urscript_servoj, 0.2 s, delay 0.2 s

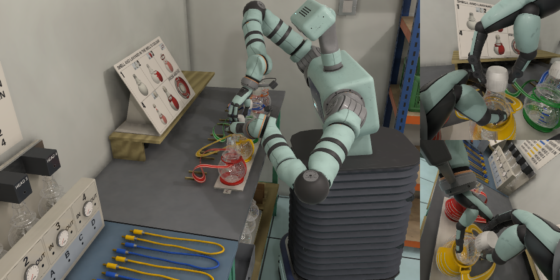R joints 143 44 -103 124 93 -56 100, 413 56 968, -1 0 -100, 81 58 0, 27, tips 4 21 103, 22 58 104, 6 62 105. L joints 48 68 -36 142 66 -50 100, 416 57 919, -13 -76 -64, -97 24 -8, 40, tips 14 -12 105, 20 -59 106, 6 -69 106. Torso joints 149. Base. Camera 486 1394 1596, 3 -88 -47, -100 -1 -5
servoj([2.5038, 0.7621, -1.7950, 2.1638, 1.6213, -0.9711, 1.7515]) # right
rq_move(171) # right
set_thumb([0.004, 0.021, 0.103]) # right
set_index([0.022, 0.058, 0.104]) # right
set_middle([0.006, 0.062, 0.105]) # right
servoj([0.8396, 1.1906, -0.6200, 2.4713, 1.1512, -0.8698, 1.7455]) # left
rq_move(130) # left
set_thumb([0.014, -0.012, 0.105]) # left
set_index([0.020, -0.059, 0.106]) # left
set_middle([0.006, -0.069, 0.106]) # left
set_torso([0.149])
set_base([0.000, 0.000, 0.0000])

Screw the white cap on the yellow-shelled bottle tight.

servoj([2.6011, 0.6726, -1.8482, 2.1475, 1.6942, -1.0940, 2.0692]) # right
rq_move(220) # right
set_thumb([0.022, 0.056, 0.086]) # right
set_index([0.017, 0.042, 0.099]) # right
set_middle([0.004, 0.040, 0.096]) # right
servoj([0.8293, 1.1898, -0.6162, 2.4745, 1.1346, -0.8720, 1.7527]) # left
rq_move(177) # left
set_thumb([0.016, -0.049, 0.092]) # left
set_index([0.017, -0.038, 0.098]) # left
set_middle([0.005, -0.049, 0.100]) # left
